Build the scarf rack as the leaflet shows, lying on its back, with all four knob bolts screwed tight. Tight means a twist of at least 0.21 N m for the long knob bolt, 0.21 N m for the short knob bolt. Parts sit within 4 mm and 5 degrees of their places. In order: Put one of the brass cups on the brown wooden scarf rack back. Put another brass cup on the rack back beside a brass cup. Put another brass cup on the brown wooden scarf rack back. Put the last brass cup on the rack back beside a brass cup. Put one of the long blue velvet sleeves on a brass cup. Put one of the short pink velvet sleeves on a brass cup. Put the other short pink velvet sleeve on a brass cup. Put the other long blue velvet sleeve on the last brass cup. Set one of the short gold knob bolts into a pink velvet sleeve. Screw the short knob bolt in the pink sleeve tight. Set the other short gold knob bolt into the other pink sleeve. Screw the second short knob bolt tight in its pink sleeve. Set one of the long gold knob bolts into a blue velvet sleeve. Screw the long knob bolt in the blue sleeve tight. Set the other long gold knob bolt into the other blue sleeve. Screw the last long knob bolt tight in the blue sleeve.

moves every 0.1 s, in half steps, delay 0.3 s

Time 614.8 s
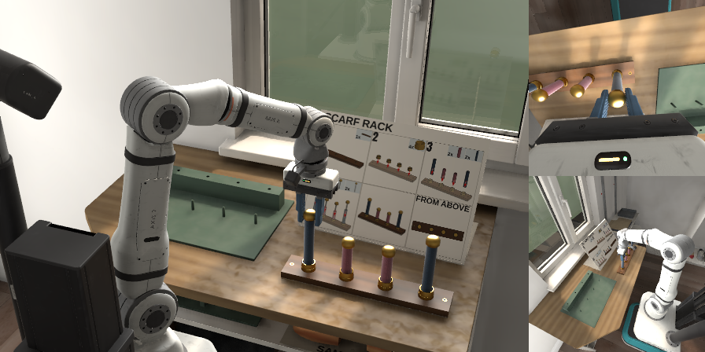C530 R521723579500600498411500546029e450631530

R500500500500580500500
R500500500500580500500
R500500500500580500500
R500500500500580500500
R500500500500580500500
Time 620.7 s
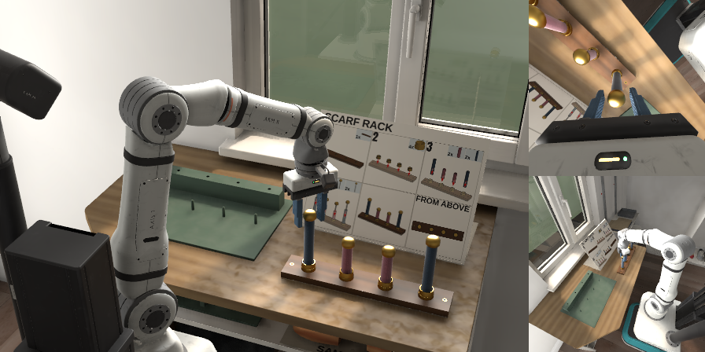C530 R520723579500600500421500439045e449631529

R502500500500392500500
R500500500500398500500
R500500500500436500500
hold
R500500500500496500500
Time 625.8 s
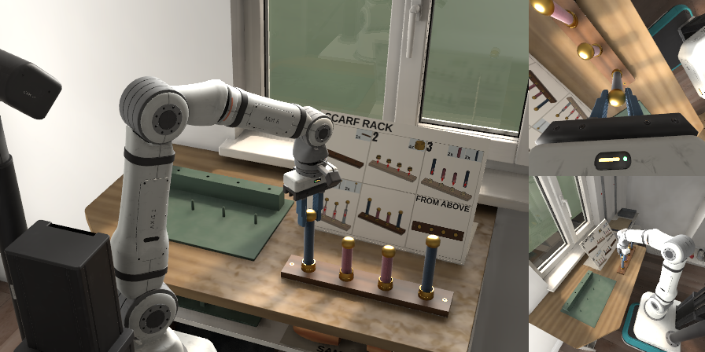C530 R520723579500600499415500447029e449631530

R498500496500536500500
R498500496500538500500
R498500496500538500500
R498500498500536500500
R498500498500536500500
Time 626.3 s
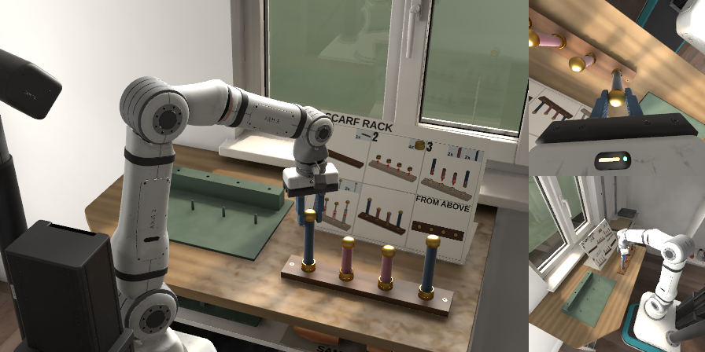C530 R520723579500600500402500479029e449631530

R498500498500538500500
R498500498498538500500
R498500498498536500500
R498500498500536500500
R496500498500538500500
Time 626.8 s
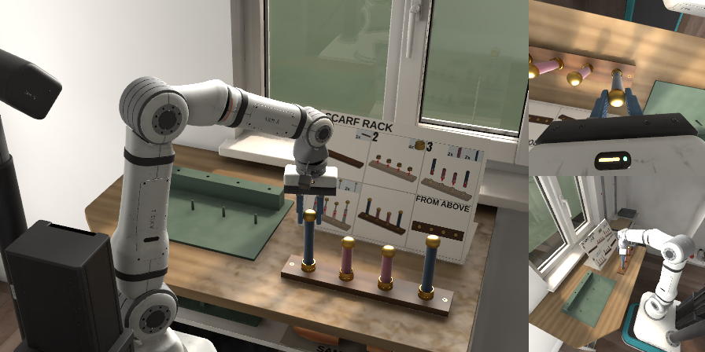C530 R520723579500600500402500518029e449631530

R496500498500538500500
R496500500500536500500
R496500500500536500500
R496500498500538500500
R496500498500538500500
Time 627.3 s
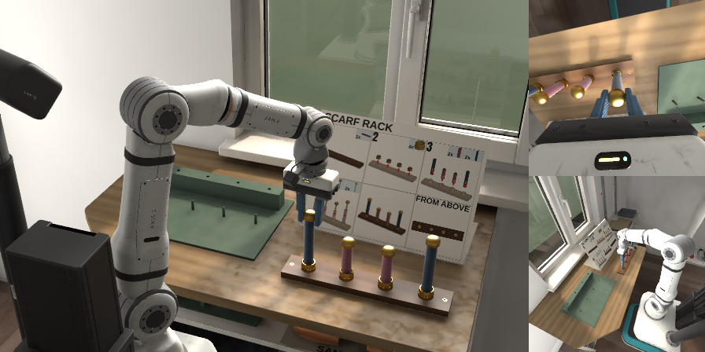C530 R521723579500600500414500550029e449631529

R496500498500536500500
R496500498498534500500
R494500498498522502500
hold
R494500498500500500500
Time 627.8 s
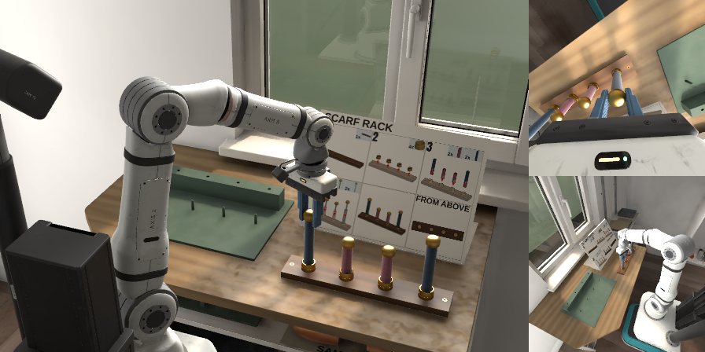C530 R521723579500600500436500577029e449631529

hold
hold
R496500500500514502500
R496500500500530502500
R496500500500536502500
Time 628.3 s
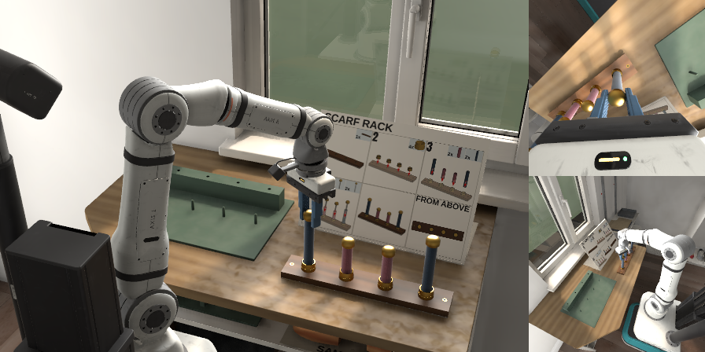C530 R521723579501600500441500581029e449631529

R496500498500538500500
R496500498500538500500
R496500500500536500500
R496500500500536502500
R496500500500538502500
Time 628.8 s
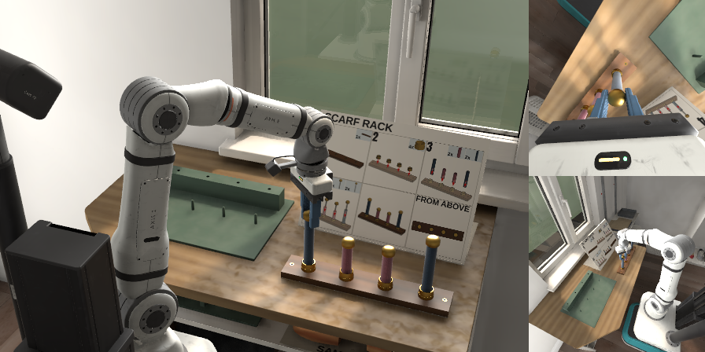C530 R521723579500600500466500594029e449631529

R496500500500538500500
R496500500500536500500
R496500500500536500500
R496500500500538500500
R496500500500538500500
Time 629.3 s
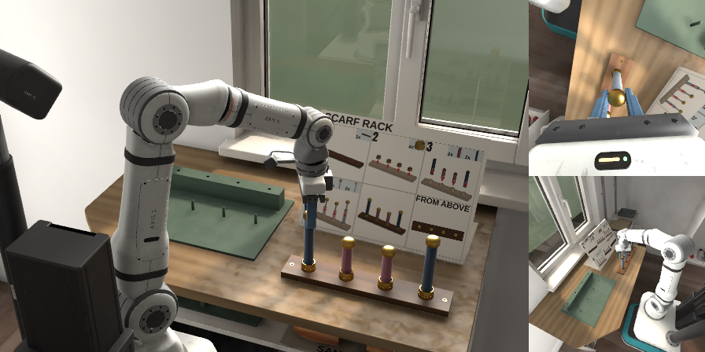C530 R521723579500600500501500600029e449631529

R496500500500536502500
R496500502500536502500
R496500502500536500500
R496500502500536500500
R496500502500538500500
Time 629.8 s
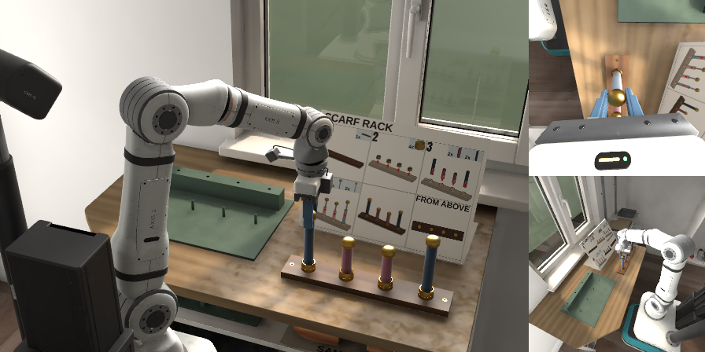C530 R521723579500600500531500595029e449631530

R496500502500538500500
R496500502502536500500
R496500502502536500500
R496500502500538500500
R496500502500538500500
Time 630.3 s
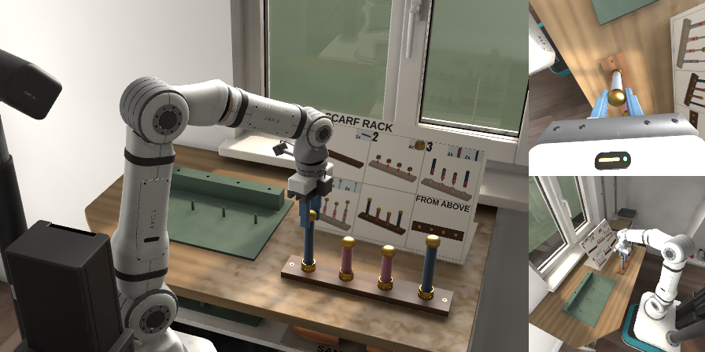C530 R521723579500600499565500576029e449631529

R496500502500536500500
R496498502500536500500
R496498502500536500500
R496498502500538500500
R496498502502538500500
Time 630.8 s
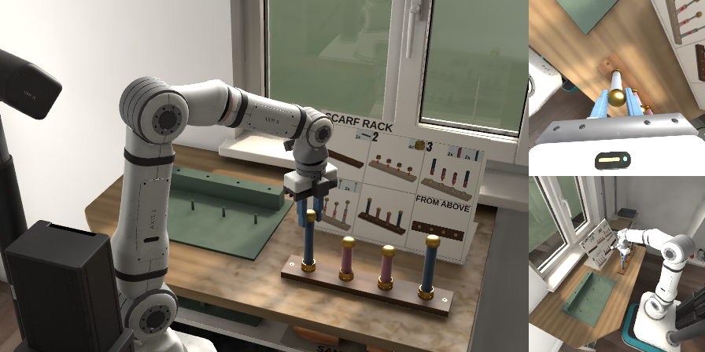C530 R521723579501600500585500553029e449631529

R496498502502536500500
R498498502500536500500
R498498502500536500500
R498498502500538500500
R498498502500538500500
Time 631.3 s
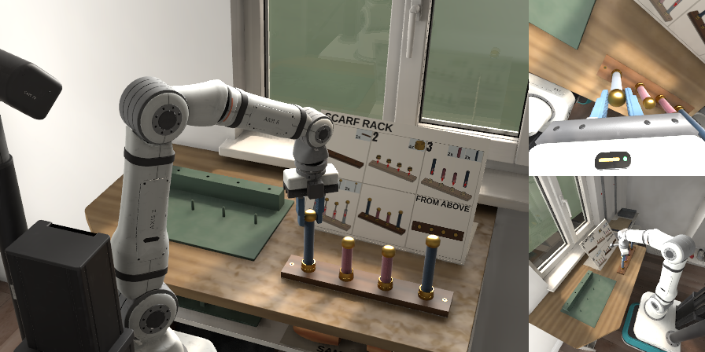C530 R521723579500600500598500520029e449631529

R498498502500536500500
R498498502500536500500
R498500502500538500500
R498498500500538500500
R498498500500536500500
